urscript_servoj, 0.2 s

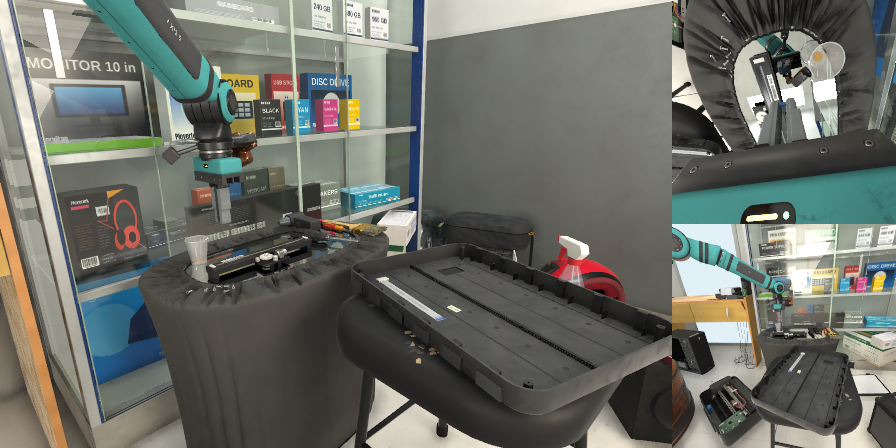R joints -37 43 76 -1 60 38, 815 570 583, 1 -1 -100, 0 100 -1, 8. Camera 412 -161 785, 68 68 -27, 70 -71 -3
servoj([-0.6495, 0.7571, 1.3235, -0.0105, 1.0545, 0.6563])
rq_move(236)

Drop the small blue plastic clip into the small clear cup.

servoj([-0.7134, 0.7987, 1.2783, -0.0059, 1.0568, 0.7186])
rq_move(243)
